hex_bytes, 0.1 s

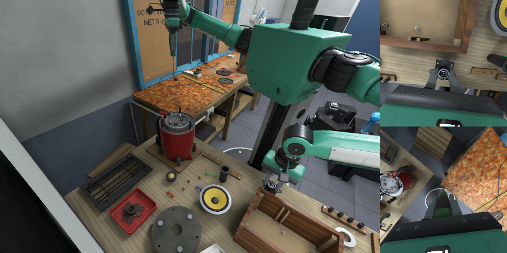R -77 200 875, 0 100 1, -22 -1 97, 29. L 307 519 356, 0 100 0, -75 -1 67, 29. Base. Camera 602, 2 61 79, 100 -4 0

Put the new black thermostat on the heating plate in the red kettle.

800800800800800800FFF8198B872F7FB80272CFFF800800800
